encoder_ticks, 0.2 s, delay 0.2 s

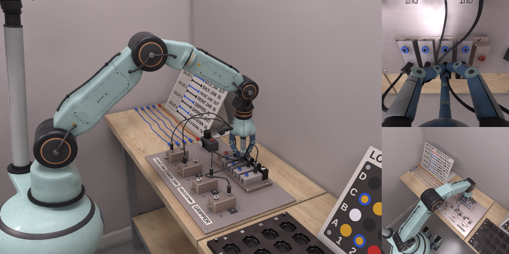R joints 18 37 77 3 57 -70, 547 -177 76, 1 0 -100, 64 77 1, 5, tips 0 -8 146, 10 5 146, -11 5 146. Torso joints 255. Camera -279 -1015 755, 53 73 -44, 81 -59 -2
2249,2464,2928,2087,2697,1257,5,0,-8,146,10,5,146,-11,5,146,255

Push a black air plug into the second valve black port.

2248,2473,2925,2087,2698,1257,28,0,16,130,-22,-13,120,22,-12,121,255
